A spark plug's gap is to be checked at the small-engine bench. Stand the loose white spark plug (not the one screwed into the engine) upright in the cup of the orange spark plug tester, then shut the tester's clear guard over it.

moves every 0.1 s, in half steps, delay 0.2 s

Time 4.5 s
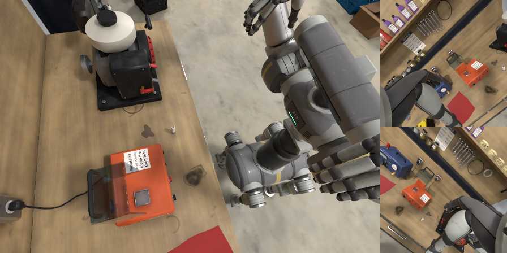C563 R547573352500600500403500475081t513490603i518589604m503589605r489590602l476588586e551573422 L557567273500600500597500525081t513510603i518411604m503411605r489410602l476412586e632568239

hold
R496510500t500503501i500497501m500496500r500496500l500497501
R487524499t500507501i500493501m500493500r500493500l500495503
R476546499t500510501i500490501m500490500r500490500l500493504
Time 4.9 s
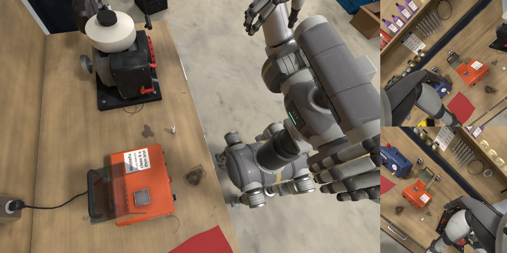C563 R547574352500600500403500475081t513490603i518589604m503589605r489590602l476588586e551573422 L557567273500600500597500525081t513510603i518411604m503411605r489410602l476412586e632568239

R463568497t500511500i500490500m500489500r500490500l500494503
R456582497t500511500i500490500m500489500r500489500l501494503e475540525
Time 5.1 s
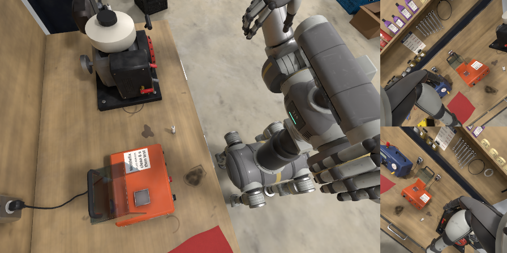C563 R545577352500600500403500475077t513495605i518583606m503584605r490584602l476584588e550574423 L558567273500600500597500525081t513510603i518411604m503411605r489410602l476412586e632568239

R452590495t500510500i500490500m500490500r500490500l501493502e475544528
R452594495t500510500i500495500m500497500r500494500l500492502e472548523
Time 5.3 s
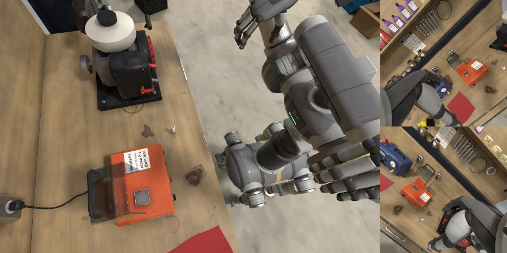C563 R541585351500600500403500475063t513502605i518577605m503577605r490578602l476580590e547578425 L557567273500600500597500525081t513510603i518411604m503411605r489410602l476412586e632568239

R452596495t500501500i500501500m500499500r500499500l500499500e473548521
R450596496t500501500i500499500m500498500r500499500l499501499
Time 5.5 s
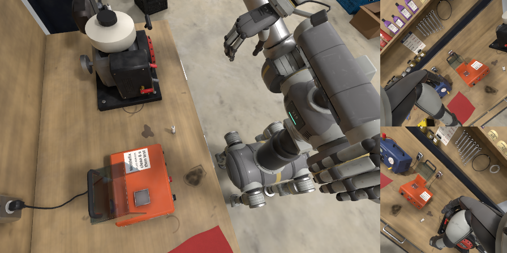C563 R535595351500600500403500475051t513508605i518571606m503571605r490571602l477574592e545583428 L557567273500600500597500525081t513510603i518411604m503411605r489410602l476412586e632568239

R450594496t500509499i500494500m500496500l499500499
R451596498t501521497i500488499m500494499l499500499
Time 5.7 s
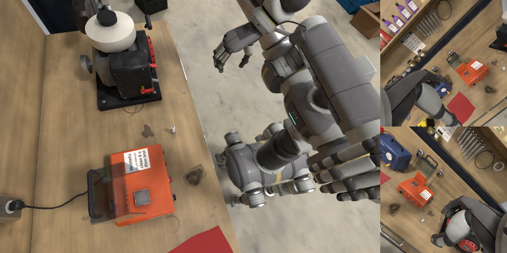C563 R530606350500600500403500475049t513510605i518571606m503571605r490571602l478571593e542588430 L557567273500600500597500525081t513510603i518411604m503411605r489410602l476412586e632569239

R450596496t500498500i500499500m500499500r500499500l500502499e481546514
R449596494t500492501r500499500l500501499
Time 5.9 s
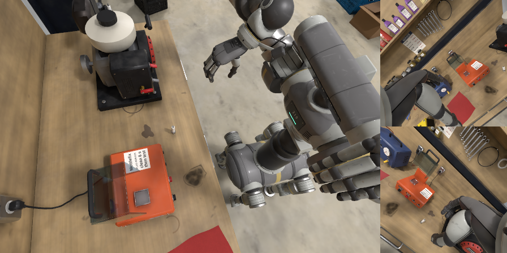C563 R525616350500600500403500475041t513515604i518567606m503569605r490570602l477569593e539593432 L558567273500600500597500525081t513510603i518411604m503411605r489410602l476412586e632568239

R452594495t499488501i500506500l499502498
R452594495t500495500
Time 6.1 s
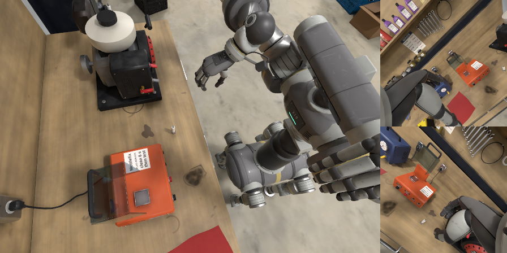C563 R519626350500600500403500475035t513518604i518565605m503567605r490569602l478568593e536599434 L557567273500600500597500525081t513510603i518411604m503411605r489410602l476412586e632568239

R450596496
R450596496e483548503
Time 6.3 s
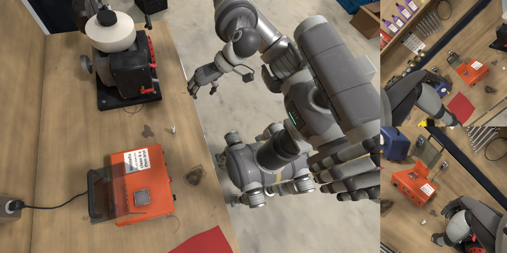C563 R514637349500600500403500475044t513511605i518568605m503568605r490569602l477568593e534604434 L557567273500600500597500525081t513510603i518411604m503411605r489410602l476412586e632568239

R451596498l500501500e487542501
R450594496
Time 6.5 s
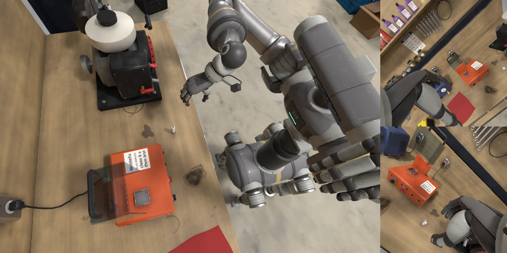C563 R508647349500600500403500475046t513510604i518569605m503568605r490569602l477570592e532610435 L557567273500600500597500525081t513510603i518411604m503411605r489410602l476412586e632568239

R450594496
R450594496
